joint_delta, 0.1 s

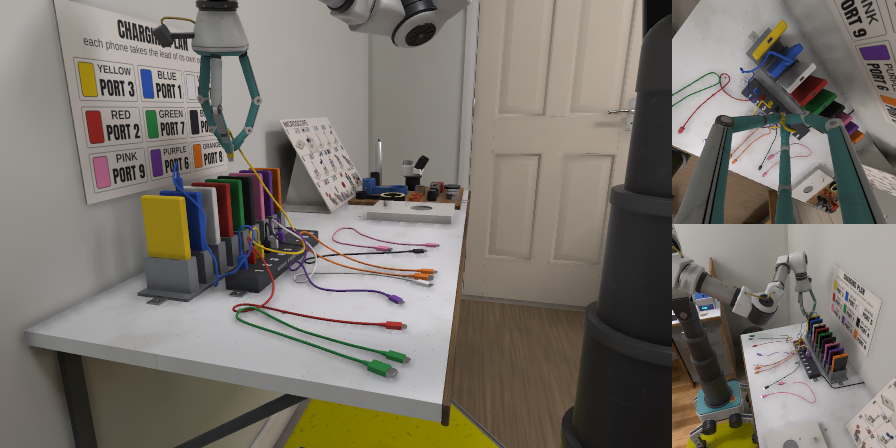R joints 57 21 -67 95 49 -108 136, 607 -90 233, 10 -20 -97, 27 -94 22, 0, tips 0 -10 198, 4 3 198, -3 4 198. Torso joints 520. Base. Camera 214 562 286, 30 -92 -25, -95 -30 -2

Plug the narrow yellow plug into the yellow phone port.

R504482503478501501510568t500537481i455473468m544473468 B500500500
